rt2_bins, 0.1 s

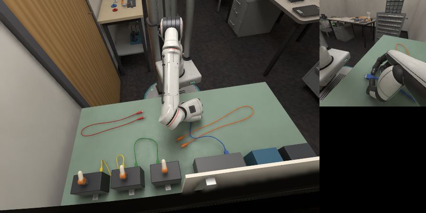R 474 -66 6, -53 1 -85, 2 100 0, 1, tips 25 50 154, 29 81 157, 9 64 90, -14 60 80, -31 60 72. Base. Camera 927 -283 748, -56 8 -82, 27 96 -9

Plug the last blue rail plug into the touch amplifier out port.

0 133 133 137 127 124 112 255 128 128 128 128 128 128 128 128 128 128 128 128 128 128 128 128 128 128
